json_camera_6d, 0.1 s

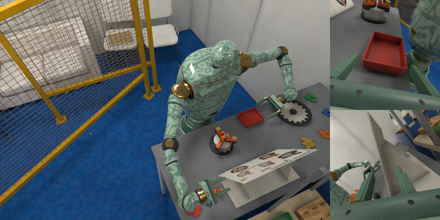R 299 368 1074, 92 -34 20, 37 92 -11, 45. L 664 5 1471, -83 54 12, -38 -72 58, 110. Base. Camera 2093, -5 -62 -79
{"right": {"position": [0.299, 0.368, 1.074], "rotation": [0.146, -0.172, -0.974, 0.368, 0.924, -0.108], "gripper": 0.045}, "left": {"position": [0.664, 0.005, 1.471], "rotation": [-0.401, -0.436, -0.806, -0.382, -0.720, 0.579], "gripper": 0.110}, "base": [0.000, 0.000, 0.000]}

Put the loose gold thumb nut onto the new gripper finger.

{"right": {"position": [0.309, 0.360, 1.078], "rotation": [0.146, -0.172, -0.974, 0.368, 0.924, -0.108], "gripper": 0.035}, "left": {"position": [0.664, 0.005, 1.471], "rotation": [-0.401, -0.436, -0.806, -0.381, -0.720, 0.579], "gripper": 0.110}, "base": [0.000, 0.000, 0.000]}
